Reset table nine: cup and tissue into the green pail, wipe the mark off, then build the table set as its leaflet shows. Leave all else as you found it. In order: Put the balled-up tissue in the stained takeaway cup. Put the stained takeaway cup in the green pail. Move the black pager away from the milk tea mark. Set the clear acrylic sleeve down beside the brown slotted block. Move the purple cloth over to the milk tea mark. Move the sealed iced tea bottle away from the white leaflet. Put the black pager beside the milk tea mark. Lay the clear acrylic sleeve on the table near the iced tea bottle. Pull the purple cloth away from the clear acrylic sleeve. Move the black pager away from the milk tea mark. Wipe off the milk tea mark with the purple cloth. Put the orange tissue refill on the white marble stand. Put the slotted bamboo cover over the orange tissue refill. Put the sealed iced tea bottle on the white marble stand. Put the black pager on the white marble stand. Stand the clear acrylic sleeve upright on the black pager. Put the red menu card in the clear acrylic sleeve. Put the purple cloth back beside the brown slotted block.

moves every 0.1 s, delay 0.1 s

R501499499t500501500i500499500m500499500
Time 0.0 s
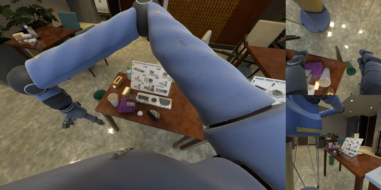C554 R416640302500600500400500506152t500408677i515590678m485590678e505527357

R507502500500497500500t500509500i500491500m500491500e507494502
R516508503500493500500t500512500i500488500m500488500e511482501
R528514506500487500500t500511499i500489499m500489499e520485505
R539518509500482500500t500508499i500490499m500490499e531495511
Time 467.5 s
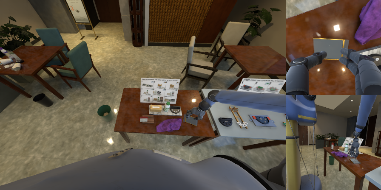C554 R624728349498600501408498538039t500468676i515530678m485530678e684575287

R499514499
R499513499
R499511499500500499500
R499506498
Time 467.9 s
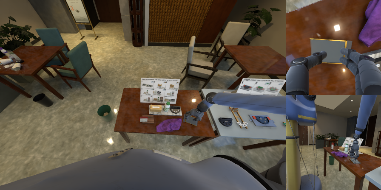C554 R624735349499600501408499538039t500468676i515530678m485530678e683578288

Ri500501500
hold
R500501499
R500501498i500502500
R499501492500504500500
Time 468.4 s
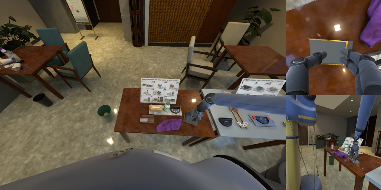C554 R624737349500600501407499538039t500468676i515530678m485530678e682579289

R498502484500509500500i500502501e503501493
R497502479500512500500t500499501
R497502478499512500500m500500501
R497502477499512500500t500498501
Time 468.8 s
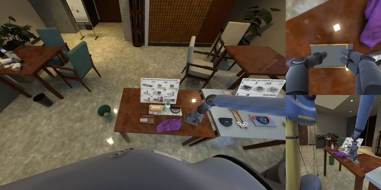C554 R624737345499600501412499548039t500469676i515531678m485531678e684579286

R497502477500512500500
R497502477500513500500
R497502477499513500500t500497501i500499500
R498502477499512500500
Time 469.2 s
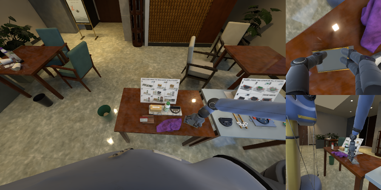C554 R623737336499600501423499564040t500469677i515532678m485532679e686579280

R498502477499512500500m500498500e503500491
R497502478499512500500
R497502478499512500500
R498502479499512500500t500496500i500499500
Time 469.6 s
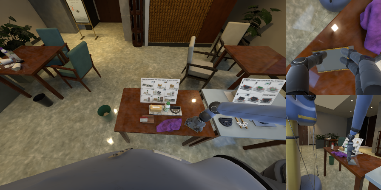C554 R622737329499600501434499575040t500469677i515531678m485531678e688579276

R498502481499510500500
R498502487499506500500i500498500m500498499
Rt500498501m500497499
hold
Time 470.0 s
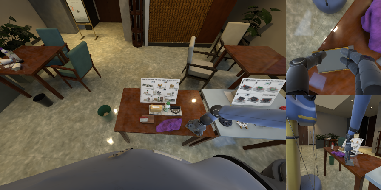C554 R622737322499600501447499585042t500466676i515531678m485532678e689579272

Rt500503499i500496499m500498499
R500501498t500506499i500494499m500496500
R500496499500499499500i500495499m500497500
R502490502500497499500
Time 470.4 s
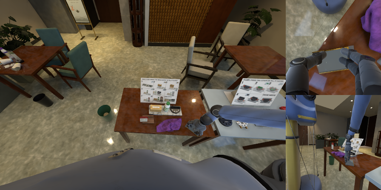C554 R622737322499600500447499585038t500469676i515531678m485528677e689579272

R504491509500493500500t500497501i500503501m500504501
R506496515500488500500
R507499517500486500500
R507500516500488500500i500501500
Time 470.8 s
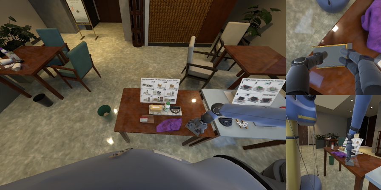C554 R623734326499600501438499579037t500470676i515529678m485529678e689578272

R504504510500492500500e497500509
R501508503500497499500
R498506496500503499500
R496502489500507500500
